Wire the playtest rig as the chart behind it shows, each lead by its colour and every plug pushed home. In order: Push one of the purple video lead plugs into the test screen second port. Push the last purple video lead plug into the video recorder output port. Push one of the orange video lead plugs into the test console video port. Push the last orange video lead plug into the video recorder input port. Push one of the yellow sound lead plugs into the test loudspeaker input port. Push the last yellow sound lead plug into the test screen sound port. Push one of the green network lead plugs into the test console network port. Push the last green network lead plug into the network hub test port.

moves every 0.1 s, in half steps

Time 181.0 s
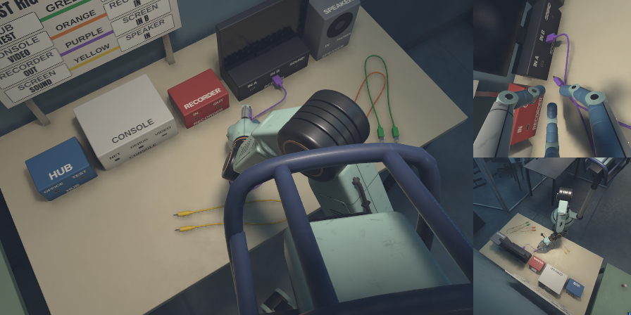C565 R500758401505559580503580441027t500479647i519511647m481511647e526642327

R505526511494508511500
R503516507
R501506502
hold
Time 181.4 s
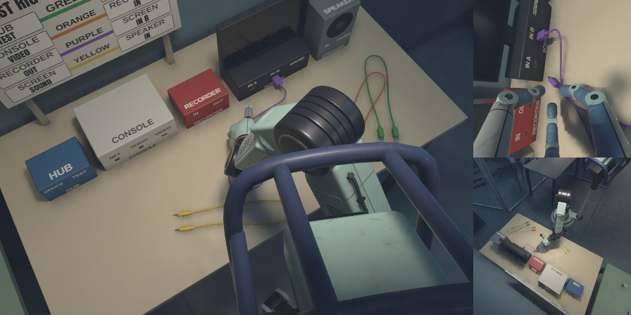C565 R500762402504562579497579439027t500479647i519511647m481511647e525644330

hold
R501512517500498500500
R503522532
R505528537500498500500
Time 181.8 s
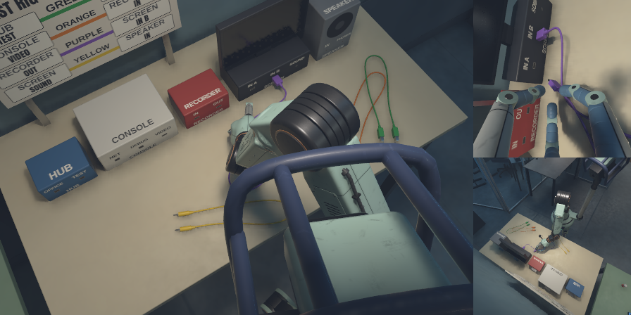C565 R501765406504562579497579438027t500479647i519511647m481511647e524646333

R505530537500496500500
R504524529
R502518521
R500510511
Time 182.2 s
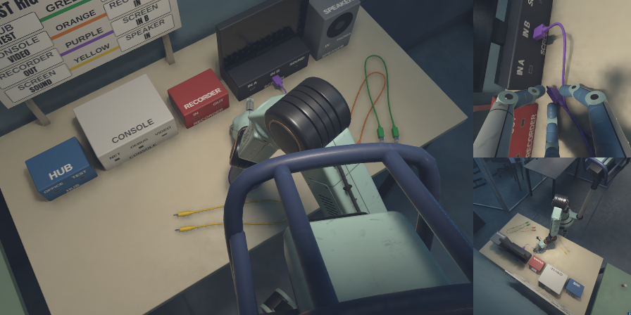C565 R501770412503562579498579438027t500479647i519511647m481511647e522650338

Rt500507500i495497500m506497500
R500502500t500503499i498499499m502499499
R500504500t500506498i494496497m507496497
Rt500505500i496497500m505497500
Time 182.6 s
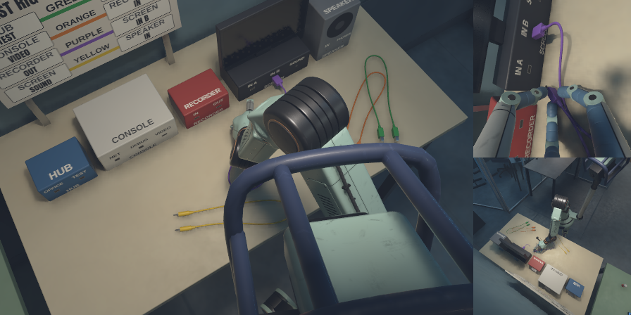C565 R501770412503562579498579438017t500484646i515509645m485508645e521651339

Rt500504501i496497501m503498501
R501502497t500503501i498499501m497502501
Rt500503500i496498500
R500502500t500503499i497499499m505498499
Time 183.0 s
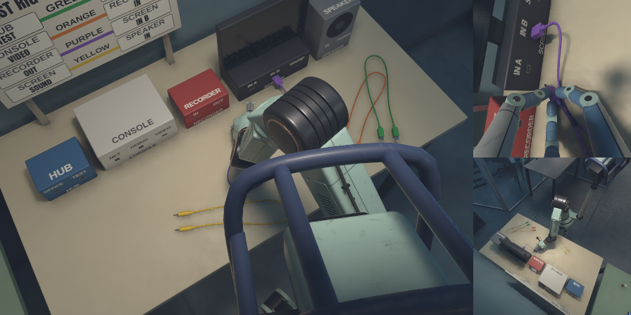C565 R501771412503562579498579438013t500488647i512507647m484509646e521651339

Rt500505497i493497496m510495496
R500502500t500505497i494497496
Rt500506497i493496496m510495495
R500496500i492496496m510494495
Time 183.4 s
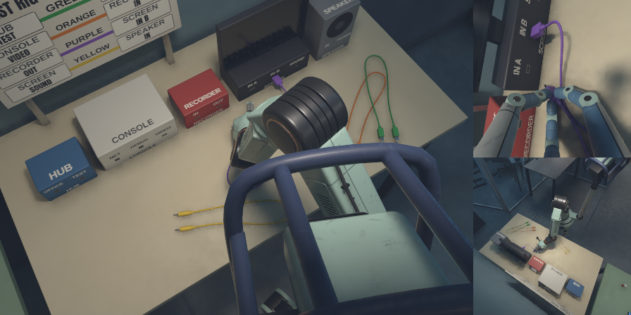C565 R501771412503562579498579438009t500490646i512505646m488507646e521651339

R500490500t500506497i491496496m511494495
R498482501
R499478503
R501474502
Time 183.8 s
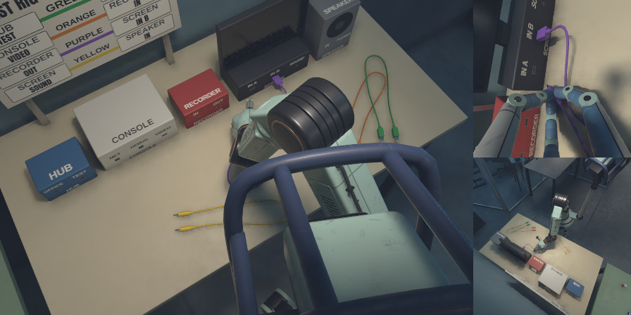C565 R501767412502562579498579438006t500492644i512505646m489504646e523649338

R503472501
R502482499
hold
hold
hold
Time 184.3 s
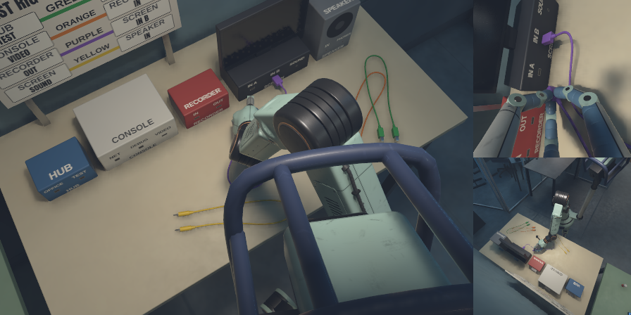C565 R501764412503562579498579438006t500493644i512505646m489504646e525646335

R502492490501496493500
R504482479504492483500
R501480476505488472500
R497486477507484465500
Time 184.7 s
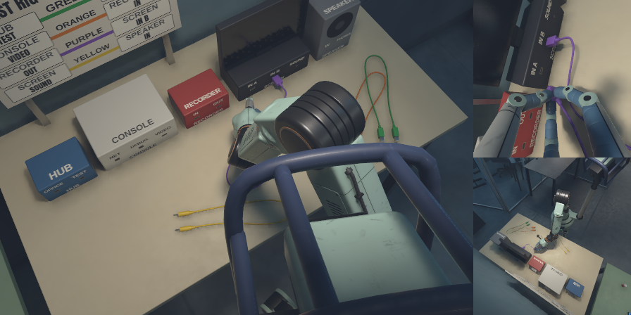C565 R502761409505559580511580440006t500493644i512505646m489504646e525645333

R492492482509480459500
R489496485510480457500
R486498487509480455500
R484500487509478455500
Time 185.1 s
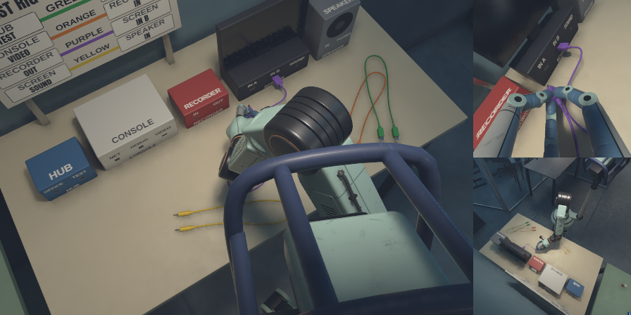C565 R500759405510551585544574450005t500493644i512505646m489504646e520647331

R482504488510478457500
R483504490510480457500t500504498i490496495
R483506492510480457500i491497495
R484508494510480457500
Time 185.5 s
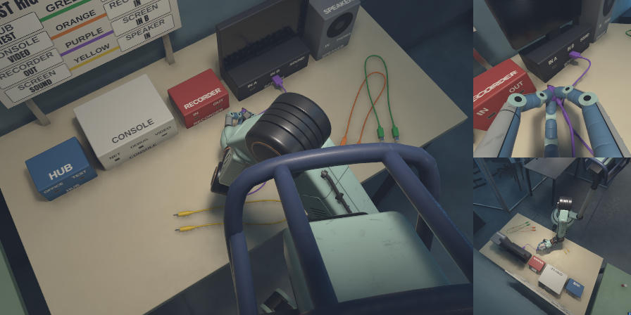C565 R496760403512541590574557464005t500493644i512505646m489504646e513652332

R482506494510480457500
R481506497510478457500t500503499
R480508498510478457500
R478508499510480457500t500504498i490497495
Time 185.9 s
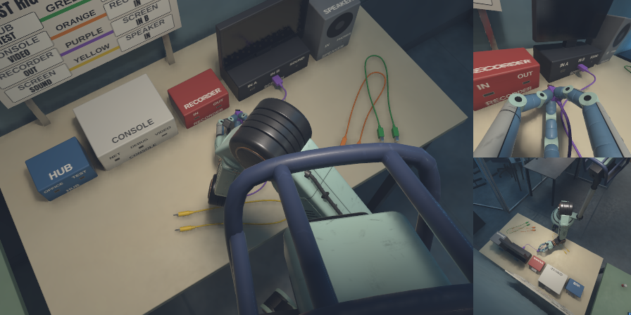C565 R493761403510532594591535479005t500493645i512505646m489504646e507658334

R476510499510480457500t500503498i491497496m510497495
R478510501509478459500
R480512504507480460500
R480510509507484465500t500504498i489496495m511496495
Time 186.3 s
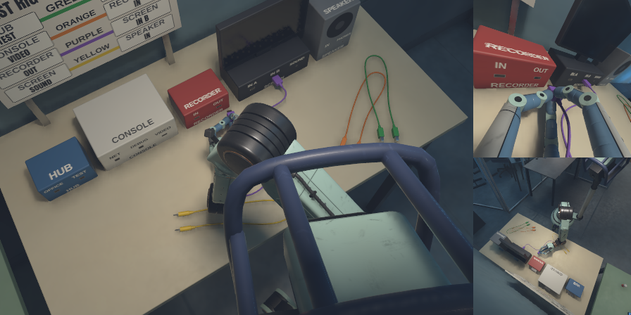C565 R487763403503523597600501497005t500493644i512505646m489504646e502664335

R481510512505488476500t500503499i491497496m510497496
R485508515505492487500
R489506511502496495500m510497495
hold
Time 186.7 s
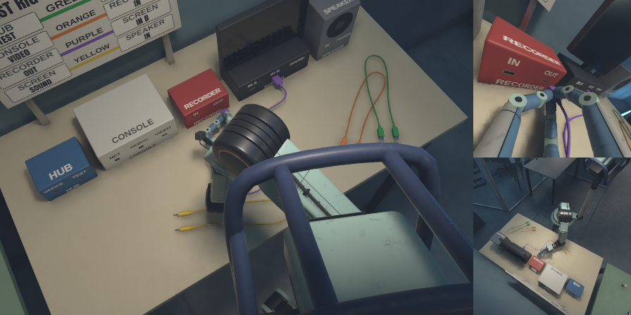C565 R484765406500519598599488503005t500493645i512505646m489504646e500667337

hold
R500500500t500503498
hold
hold
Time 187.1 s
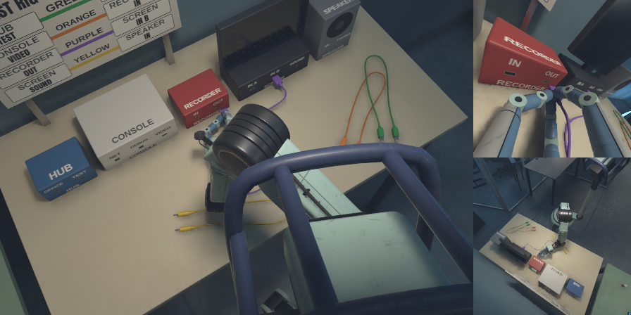C565 R483765406500520598599488503005t500493644i512505646m489504646e501667337

R499504503500492500500
R496506506499486503500
R495504509497488503500
R495502509i490497495
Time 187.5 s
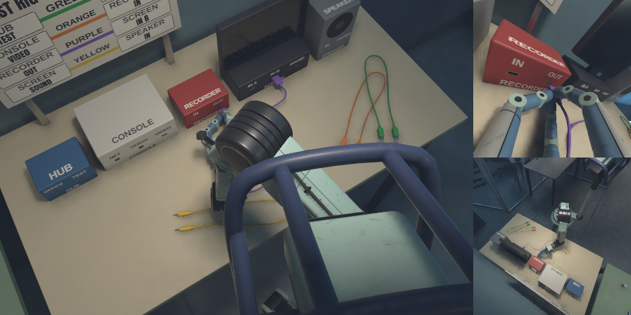C565 R482765407492521598599489510005t500493644i512505646m489504646e502667339

R498500505500496500500
R499500503
hold
hold
R501500502
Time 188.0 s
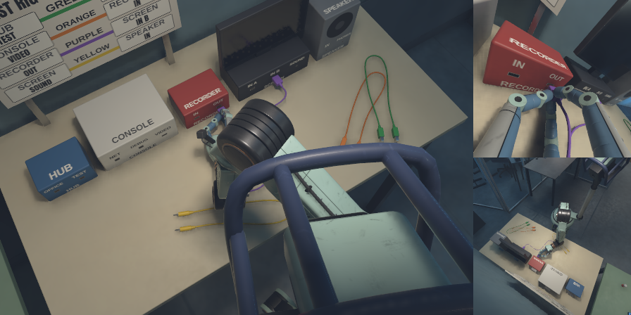C565 R482766408491521597599490512005t500493644i512505646m489504646e502667340

hold
R499500503
R497500503
R497500503
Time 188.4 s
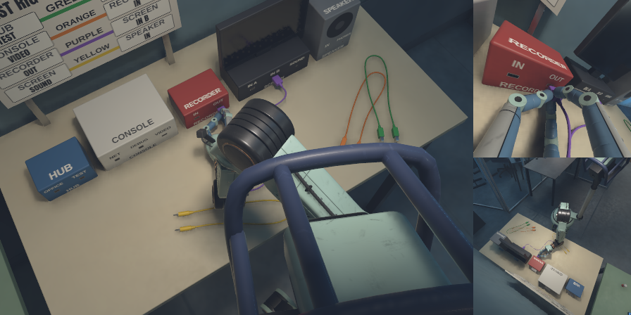C565 R482766408491521597599489512005t500493644i512505646m489504646e502667340

R497502503
hold
R499500503
Rt500504498i490496495
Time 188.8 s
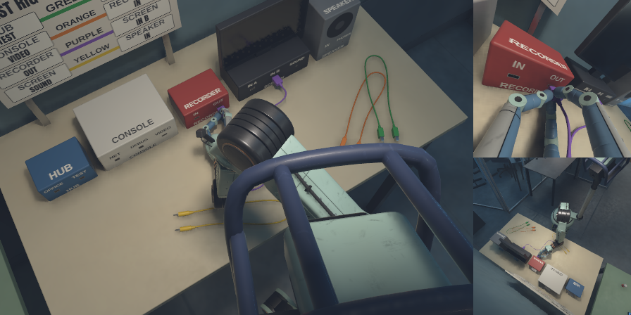C565 R481766409491520597599489512005t500493644i512505646m489504646e502668340

Rt500505498i488495494m512496494
Rt500506497i486494493m514495493
R499502503
R498502505t500506497
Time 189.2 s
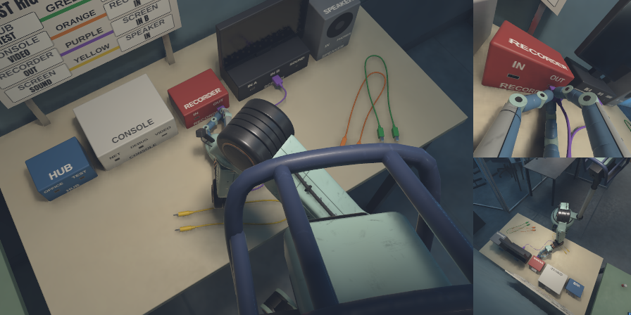C565 R481766409491520597599489512004t500494644i512504646m489504646e502668340

R496502506
R495504504
R496504506
R495504509
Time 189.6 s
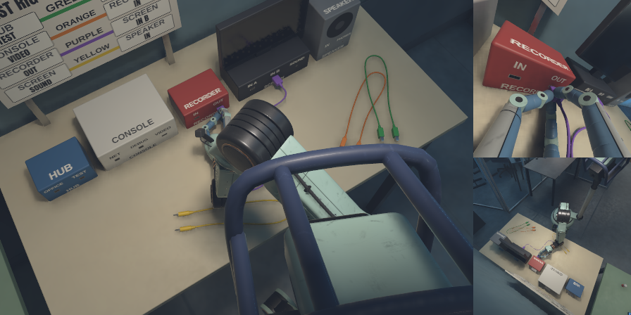C565 R481766409491520597599489512004t500494644i512505646m489504646e502668340

R497504508
hold
hold
hold
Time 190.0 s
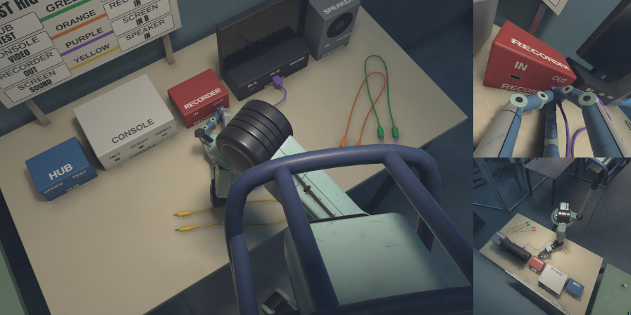C565 R481766409491520597599489512004t500495644i512504646m489504646e502669340

R499502507496500506500t500508496i483493491m517492490
R499502509495500509500t500508495i482492489m518492489
R500502511501500497500i482492490
R498506512507500486500i483493490
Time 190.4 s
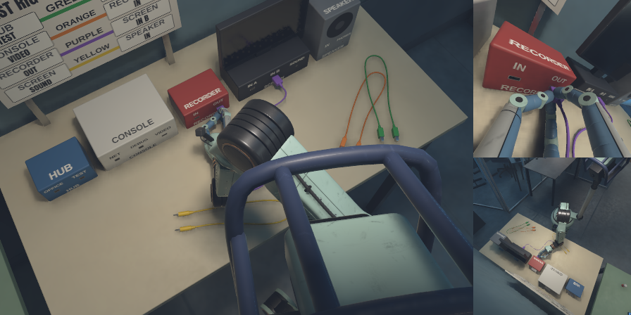C565 R481766409490521597599491512003t500495643i511504645m489504646e502668341

R496504511503500492500t500508495i482492489m519492488
R496502511497500503500t500509495i481491488m520492487
Rm521492487
hold
hold
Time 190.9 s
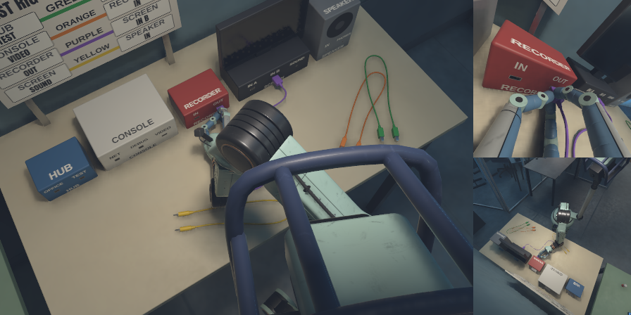C565 R480767410491520597599489511003t500495643i511504645m489503645e502669341

R499500509492500497500t500504498i490495495m511496495
R502500506486498493500t500499500i499500500m501500500
R506500504490494491500t500498500i502501500m498501500
R509502501500490489500t500496500i503502500m497502499
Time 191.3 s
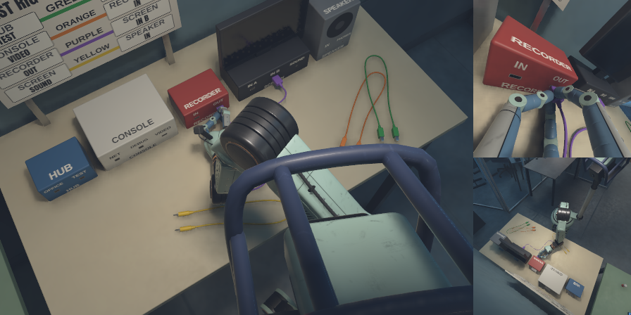C565 R481767410490526596598486514006t500494643i512505645m487504646e504665340

R516504497508476483500t500491501i505504500m496504499
R523504492512462477500t500488502i506506501m496506500
R524502490516452471500t500488503i503503501
R519500489519448468500t500494502m499503501
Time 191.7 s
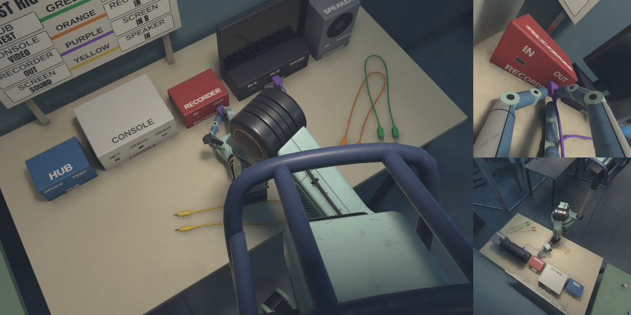C565 R484767408470521593588468535022t500482645i518510646m483509646e508667346

R514500492516454471500t500499501
R508500494513464479500m500501501
R506500498508478488500
hold
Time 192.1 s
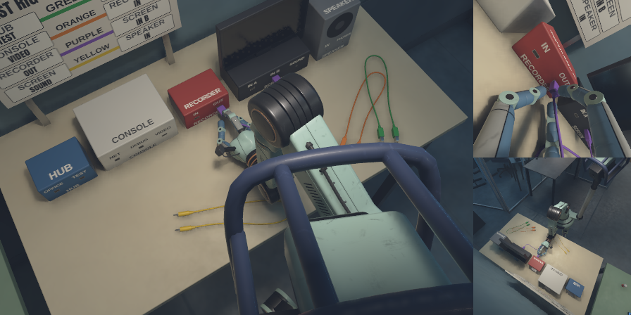C565 R486767407450519585570452552023t500481646i518509646m483510647e516668354

hold
hold
R503500503500498500500t500504500i496498500m504498500
R504498505t500505498i493497497m508495496
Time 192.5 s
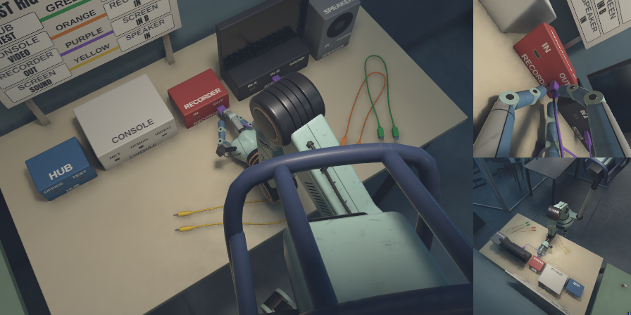C565 R486767407449519584569451553022t500481646i517509646m483510647e517668354

Rt500504500i497499500m504497499
R501500502t500503501i497499501m503498501
Rm501500502
Rt500503501i497498501m502499501
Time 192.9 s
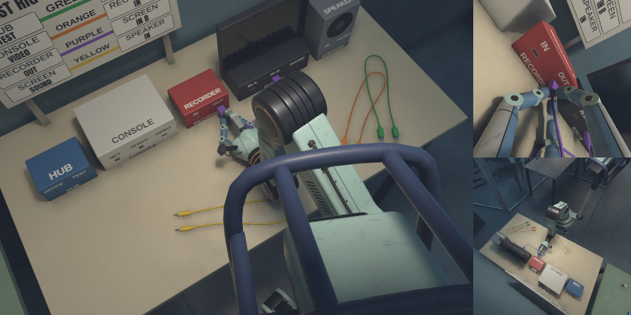C565 R486767408449519584569451553012t500486647i513507647m488507647e517668354

Rt500510495i488493493m512493493
Rt500502499i498499499m502499499
R496500502t500499501i501500501m499501501
R495502504t500498502i502501502
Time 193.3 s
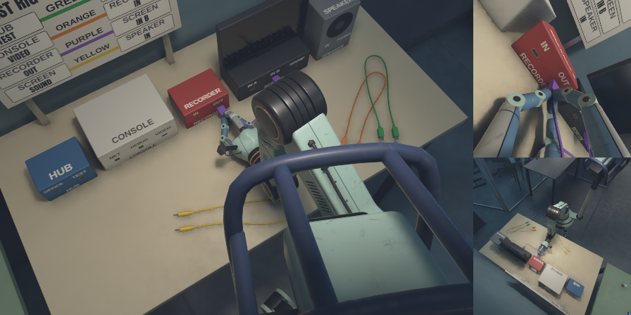C565 R486767408449519584569451553005t500489646i509505646m491505646e517668354

R493502505t500501499i498499499m502499499
R492502508t500499500i500501500m499500501
R491502510t500499500i500501500
R488500512i501500501
